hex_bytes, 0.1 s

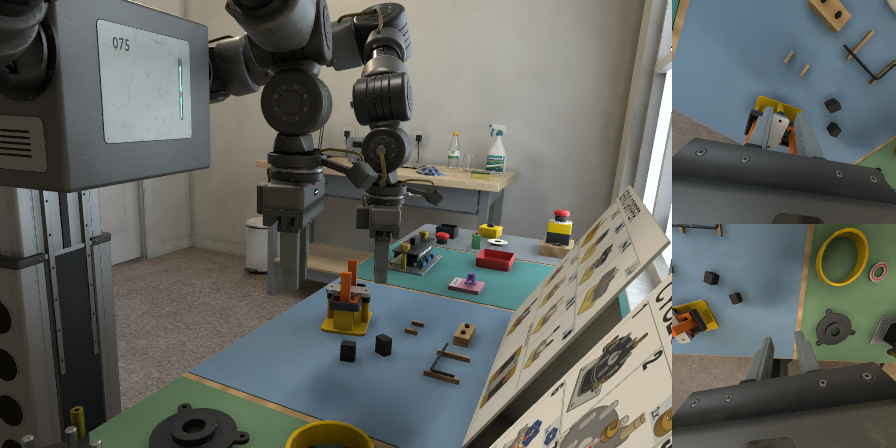R -44 201 577, 0 100 0, -19 0 -98, 30. L 86 263 785, 0 100 0, -6 0 -100, 30. Base. Camera 361, 1 23 97, 100 -4 0

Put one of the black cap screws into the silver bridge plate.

800800800800800800BA086B8237EB80180972CB9E800800800
